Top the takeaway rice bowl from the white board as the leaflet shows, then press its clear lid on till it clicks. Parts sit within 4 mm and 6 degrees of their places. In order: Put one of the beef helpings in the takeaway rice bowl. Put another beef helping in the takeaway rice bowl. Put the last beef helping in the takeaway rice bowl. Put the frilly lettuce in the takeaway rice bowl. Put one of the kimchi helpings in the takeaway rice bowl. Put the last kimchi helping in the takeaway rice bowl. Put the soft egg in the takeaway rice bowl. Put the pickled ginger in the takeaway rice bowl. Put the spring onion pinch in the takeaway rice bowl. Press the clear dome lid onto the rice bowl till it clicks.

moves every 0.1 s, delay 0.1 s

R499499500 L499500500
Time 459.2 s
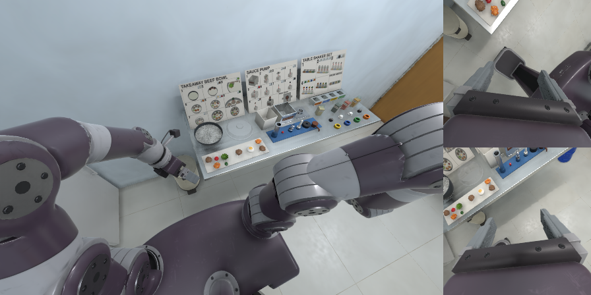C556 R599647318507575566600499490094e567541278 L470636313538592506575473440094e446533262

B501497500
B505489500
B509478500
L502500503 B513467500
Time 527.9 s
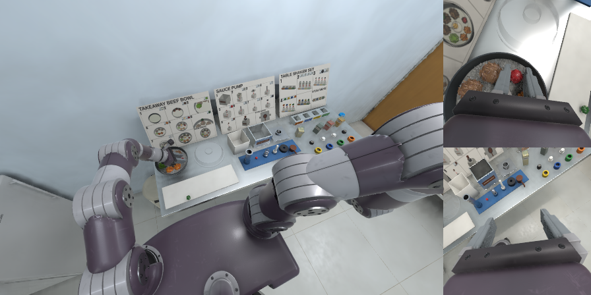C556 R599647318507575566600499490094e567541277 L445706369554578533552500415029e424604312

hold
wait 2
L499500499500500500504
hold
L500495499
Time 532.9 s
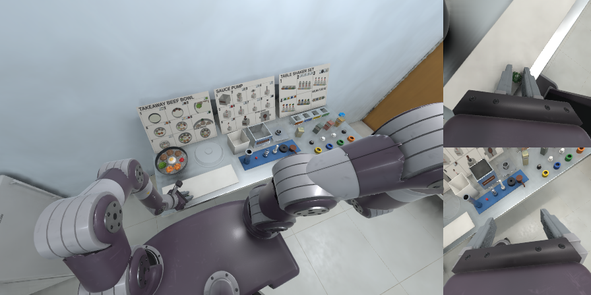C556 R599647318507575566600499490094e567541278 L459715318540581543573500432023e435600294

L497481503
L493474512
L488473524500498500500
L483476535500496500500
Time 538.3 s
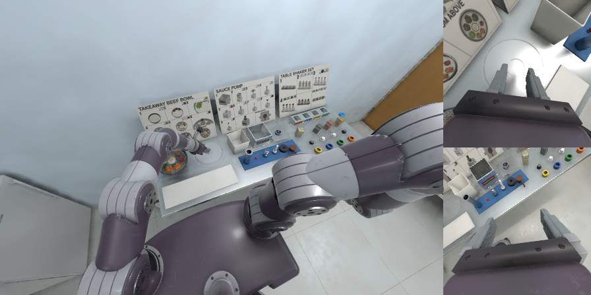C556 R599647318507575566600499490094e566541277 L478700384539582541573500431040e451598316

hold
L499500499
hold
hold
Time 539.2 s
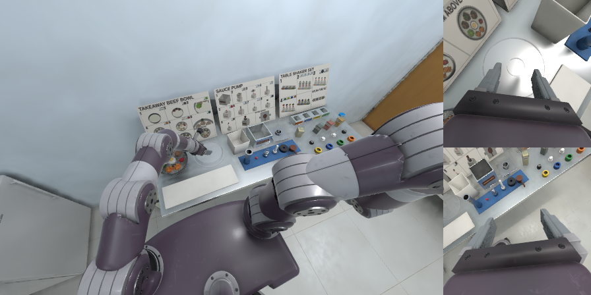C556 R599647318507575566600499490094e566541277 L478701383540582541573499431064e452600316

L506504506
L508508509
L508513509
L506513506501500500500
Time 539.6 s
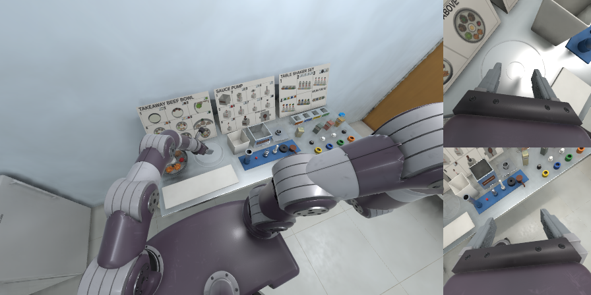C556 R599647318507575566600499490094e566541277 L481703386540582541573499431064e453603317

L503511503
L500507500
hold
hold
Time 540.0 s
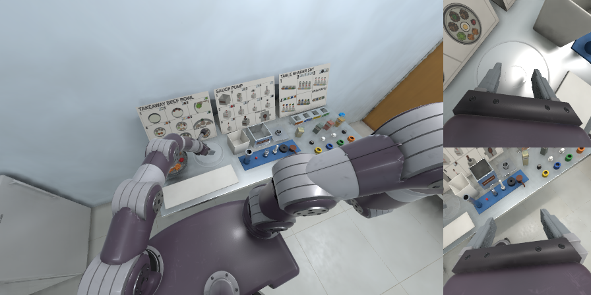C556 R599647318507575566600499490094e566541277 L482709388540582541573500431064e454610318

hold
L500499499500500500494
hold
L499499499500500500494
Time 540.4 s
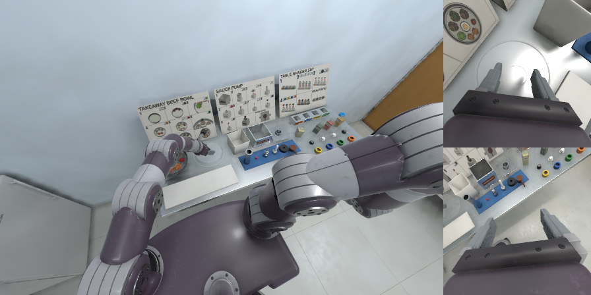C556 R599647318507575566600499490094e566541277 L482709388540582542573500431058e454610318

L499499499
L499499499500500500494
hold
L500499499500500500494
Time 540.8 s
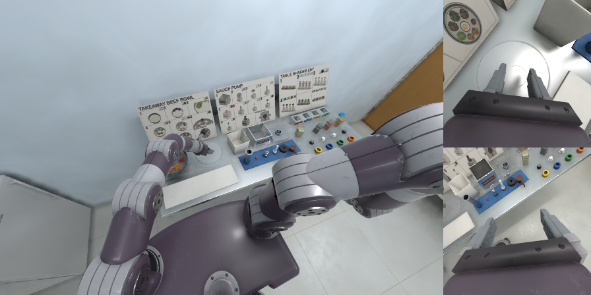C556 R599647318507575566600499490094e566541277 L482709388539582541573500431046e454610318

hold
hold
hold
L499492499500500500494
L498481499
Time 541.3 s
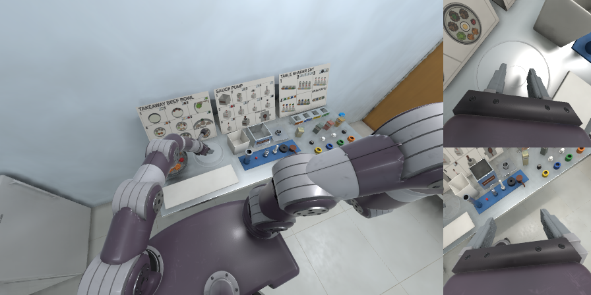C556 R599647318507575566600499490094e566541277 L482708388539582541573500431045e454609318

L498469499
L498460499500500500500
L495458497
L490461494
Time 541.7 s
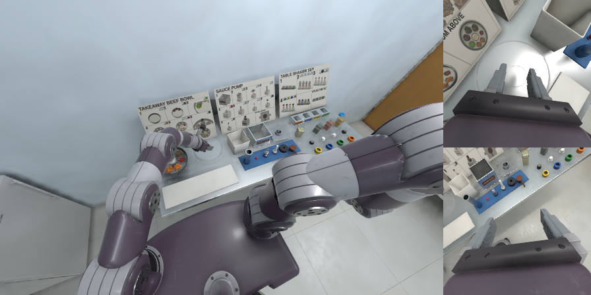C556 R599647318507575566600499490094e566541277 L482697388539582542573500432045e454599317

L480471490500499500500
L468486486500498500500
L460497484499498500500
L456501483499497500500
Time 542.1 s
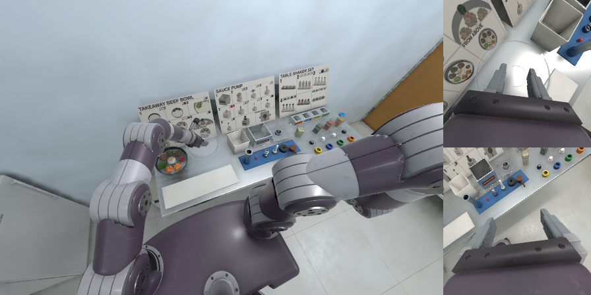C556 R599647318507575566600499490094e566541277 L471685384538582543574500433045e446585313

L456501482499497500500
L457502482500497500500
L457502482500497500500
L457501483500497500500
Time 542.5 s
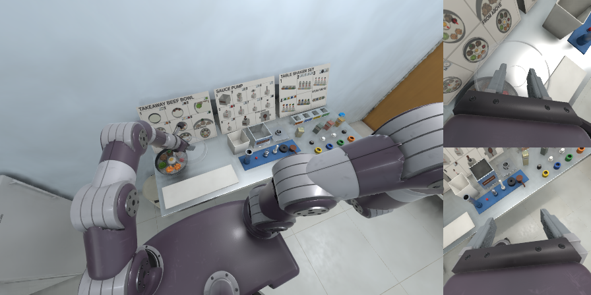C556 R599647318507575566600499490094e567541277 L453686377537582545577500436045e435582310

L458500483499497501500
L459501483499497501500
L463504485500498500500
L472506489
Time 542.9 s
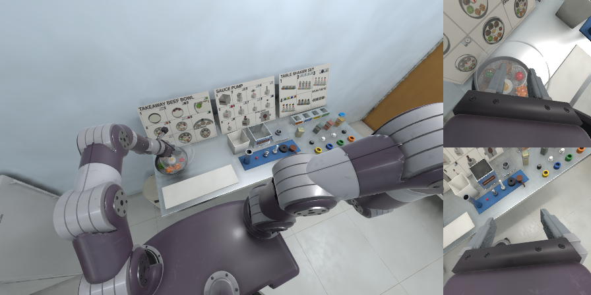C556 R599647318507575566600499490094e567541277 L438686371535582546579500439045e427581307

L482507493
L492507497
L498506499
L500504500
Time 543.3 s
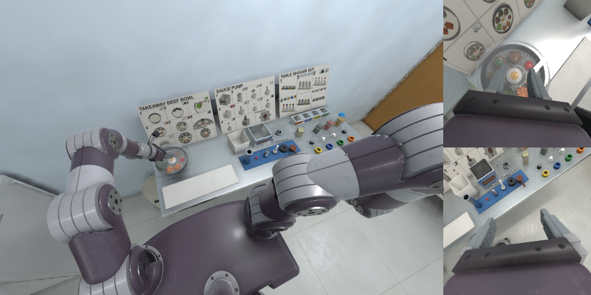C556 R599647318507575566600499490094e567541278 L430689368535582546580500440045e422584306

L500502500
hold
hold
hold
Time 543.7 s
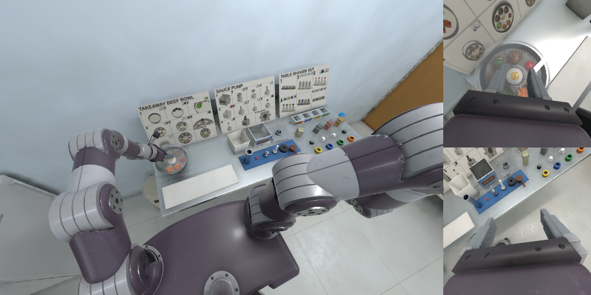C556 R599647318507575566600499490094e567541277 L430690369535582546580500440045e422585307

L500500499
L500503500
L500504500
L499503500
L499502499
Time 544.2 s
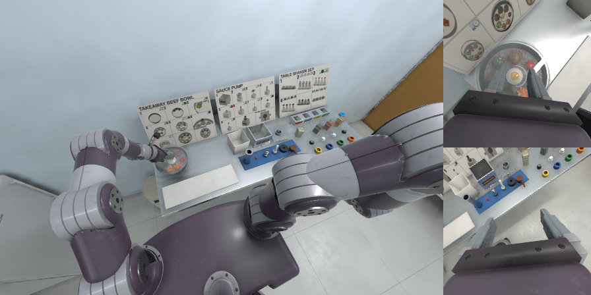C556 R599647318507575566600499490094e567541277 L430692369535582546580500440045e422586307

L500502499
L500502499
L500502499
L500503499
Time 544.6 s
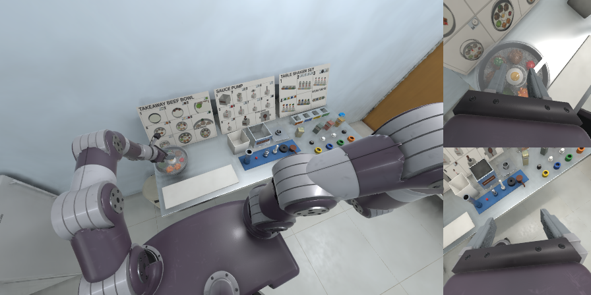C556 R599647318507575566600499490094e567541278 L430693369535582546580500440045e422587307

L500503499
hold
hold
hold
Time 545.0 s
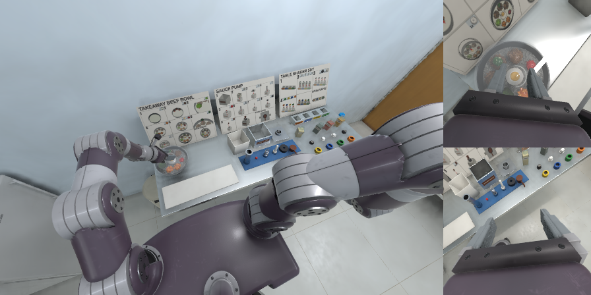C556 R599647318507575566600499490094e567541277 L430694369535582546580500440045e422588307

L499501499
L499502499
L499504499
L500506499
L500507500
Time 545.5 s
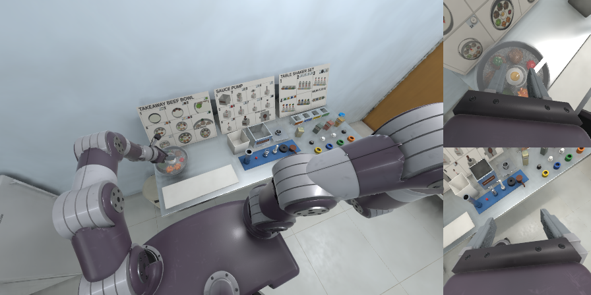C556 R599647318507575566600499490094e567541278 L430694369535581546580500440045e421589308

L500509500
L500510500
L499500500
hold
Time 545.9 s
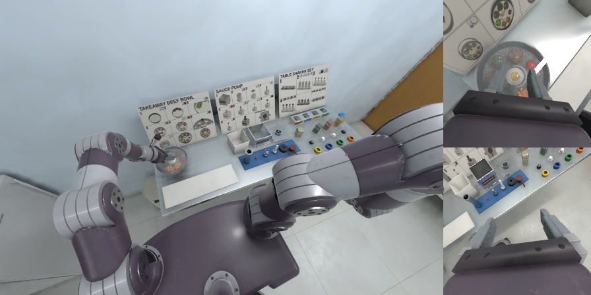C556 R599647318507574566600499490094e566541279 L430695370535581547580500440045e421589309

hold
L500500500
hold
hold
